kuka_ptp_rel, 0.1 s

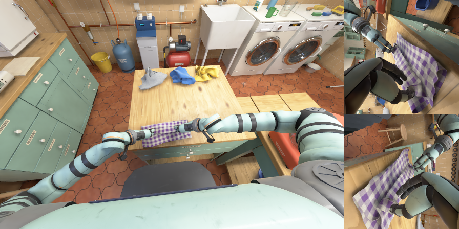R joints 46 58 -80 124 32 -35 1, 359 -89 861, 53 7 -85, -10 99 2, 22, tips 12 22 105, 17 56 105, 3 57 105. L joints 9 42 -43 128 39 -57 -18, 347 97 862, 55 2 -83, -12 99 -5, 23, tips 13 -21 105, 18 -57 105, 3 -57 105. Torso joints 310. Base. Head -6 54. Camera 95 -8 1425, 53 -6 -85, -10 -100 1

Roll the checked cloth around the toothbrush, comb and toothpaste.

R: PTP_REL {A1 3.79, A2 0.93, A3 -2.46, A4 -0.55, A5 5.39, A6 2.08, A7 -1.38}
R: GRIP(34.3)
L: PTP_REL {A1 1.69, A2 1.23, A3 0.32, A4 0.16, A5 4.27, A6 -1.69, A7 1.49}
L: GRIP(33.7)
